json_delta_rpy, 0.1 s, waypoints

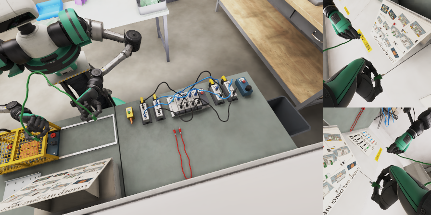R 526 -121 411, 98 -14 12, 14 99 0, 3, tips 18 33 107, 19 57 108, 6 46 63, -10 43 56, -22 42 51. L 556 127 411, 99 13 4, -13 99 0, 2, tips 18 -34 106, 18 -58 108, 6 -45 62, -10 -43 56, -22 -41 51. Base. Camera 942 320 992, -44 13 -89, 45 89 -9

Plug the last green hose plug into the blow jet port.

{"right": {"position": {"x": -0.1, "y": 0.2, "z": 0.0}, "grip": 0.01, "thumb": {"thumb_x": 0.0, "thumb_y": 7.4, "thumb_z": -4.2}, "index": {"index_x": 0.7, "index_y": -7.9, "index_z": -4.4}, "middle": {"middle_x": 0.0, "middle_y": -1.0, "middle_z": 0.8}, "ring": {"ring_x": -0.4, "ring_y": -0.5, "ring_z": 0.5}, "little": {"little_x": 0.4, "little_y": 0.0, "little_z": 0.0}}, "left": {"position": {"x": -0.6, "y": -0.3, "z": -0.2}, "rotation": {"roll": -0.3, "pitch": 0.4, "yaw": 0.8}, "grip": 0.00, "thumb": {"thumb_x": 1.6, "thumb_y": -15.0, "thumb_z": -8.9}, "index": {"index_x": 3.9, "index_y": 16.7, "index_z": -11.9}, "middle": {"middle_x": 0.0, "middle_y": 0.0, "middle_z": -0.1}, "ring": {"ring_x": -0.4, "ring_y": 0.4, "ring_z": -0.5}, "little": {"little_x": 0.8, "little_y": 0.9, "little_z": 0.6}}, "base": {"forward": -3.0, "left": 11.1, "turn_left": -0.1}}
